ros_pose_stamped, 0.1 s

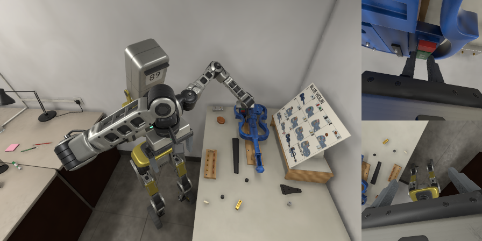R 397 -74 495, 0 0 -100, 0 -100 0, 110. L 54 693 108, -50 49 -71, -70 -72 0, 25. Base. Camera 704 -205 931, -65 37 -66, 56 83 -9
right_pose: {position: {x: 0.3965, y: -0.0738, z: 0.4946}, orientation: {x: -1.000, y: 0.000, z: 0.000, w: 0.000}}
right_gripper: {position: 0.1100}
left_pose: {position: {x: 0.0545, y: 0.6928, z: 0.1083}, orientation: {x: -0.857, y: 0.347, z: 0.352, w: 0.145}}
left_gripper: {position: 0.0246}
base: {forward: 0.0000, left: 0.0000, turn_left: 0.000}

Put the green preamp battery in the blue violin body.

right_pose: {position: {x: 0.3967, y: -0.0731, z: 0.4948}, orientation: {x: -1.000, y: 0.000, z: 0.000, w: 0.000}}
left_pose: {position: {x: 0.0550, y: 0.6937, z: 0.1072}, orientation: {x: -0.857, y: 0.348, z: 0.353, w: 0.141}}
left_gripper: {position: 0.0396}
